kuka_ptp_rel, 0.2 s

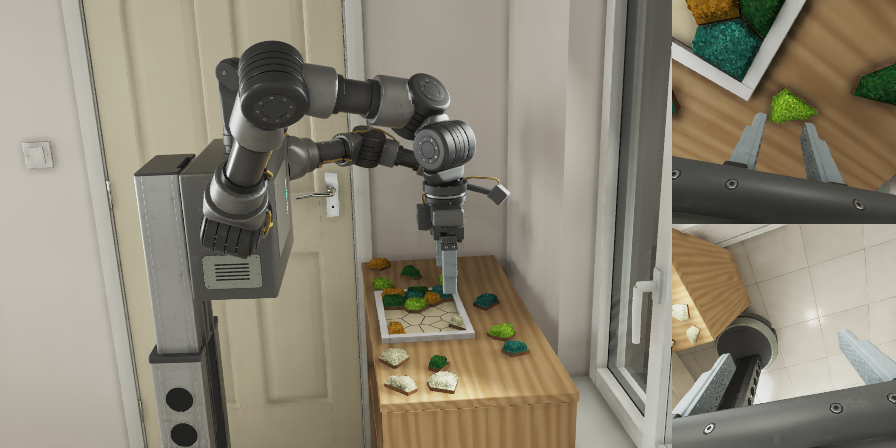R joints -18 144 17 105 -62 45 134, 449 -446 433, 0 0 -100, 0 -100 0, 110. L joints 85 54 -106 64 -71 6 125, 538 550 78, 0 0 -100, -39 92 0, 38. Torso joints 760. Base. Camera 344 -1633 895, -6 95 -30, 100 4 -5

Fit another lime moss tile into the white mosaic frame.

R: PTP_REL {A1 -0.06, A2 0.01, A3 -0.01, A4 -0.06, A5 0.02, A6 0.01, A7 -0.03}
L: PTP_REL {A1 -0.66, A2 0.23, A3 0.25, A4 -2.10, A5 0.42, A6 0.55, A7 0.26}
